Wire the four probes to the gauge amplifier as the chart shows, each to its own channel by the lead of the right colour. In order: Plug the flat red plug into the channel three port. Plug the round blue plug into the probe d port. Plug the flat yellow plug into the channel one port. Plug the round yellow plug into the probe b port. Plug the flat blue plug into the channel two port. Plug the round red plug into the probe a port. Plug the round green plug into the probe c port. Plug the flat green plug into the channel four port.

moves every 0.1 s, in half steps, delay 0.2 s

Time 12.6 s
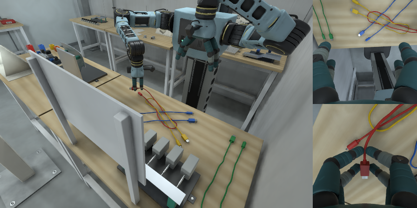C540 R477623430499600501515501401001t519491630i519509629m481515631r481485631e453551501 L538558380500600501424499565112t519566631i519434631m481434631r481566631e607537381

R482500487500458500500i500499500m500493498
R481500488499458501500t500501500r500507498
R482500490499456501500i500499500m500494498
R481500488499456501500t500499500i500500501m500495498r500506498e504500490
R484500488500456500500i500501501m500496499r500505499
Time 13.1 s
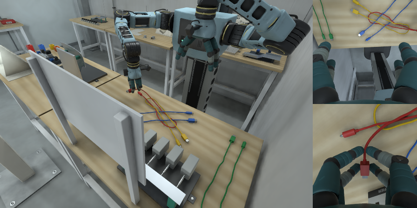C540 R474623427499600500543501410002t519491630i519510630m481515631r481485632e453552499 L538558380500600501424499565112t519566631i519434631m481434631r481566631e607537381

R482500487500458500500i500501500r500504499
R484500488500458500500t500497501i500502501m500497500r500503500
R484500488500462500500t500497501i500502500r500504499
R487500491500466500500m500496499
R490500494500472500500i500501500r500505498
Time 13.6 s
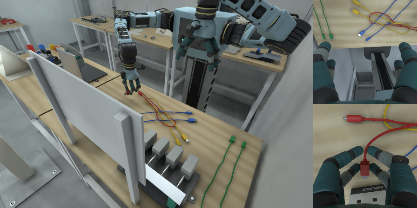C540 R470623424499600500570501428008t519488631i519512631m481516632r481484632e454552497 L538558380500600501424499565112t519566631i519434631m481434631r481566631e607536381

R493500496499480501500m500495498
R496500499499488501500m500494498r500506498
Rr500506498
R500498503m500493498
Ri500499500r500507498
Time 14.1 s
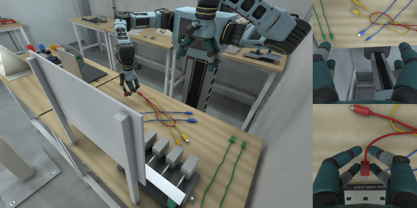C540 R468623422499600500579501439010t519488631i519514631m481515632r481485632e454553497 L538558380500600501424499565112t519566631i519434631m481434631r481566631e607536381

R500498503
Rm500492497r500508497
B504500500
Rm500491497r500509497 B515500500
Ri500499499 B527500500
Ri500498499m500490496 B534500500
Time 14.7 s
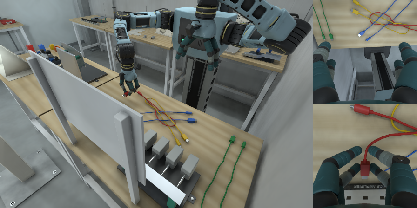C540 R466623420499600500579501439010t519488631i519513631m481515632r481485632e452553495 L537557378499600501424499565112t519566631i519434631m481434631r481566631e606536379

Rr500510496 B535500500
B529500500
Ri500499500m500489496r500511496 B516500500
Ri500500501
Rr500511496
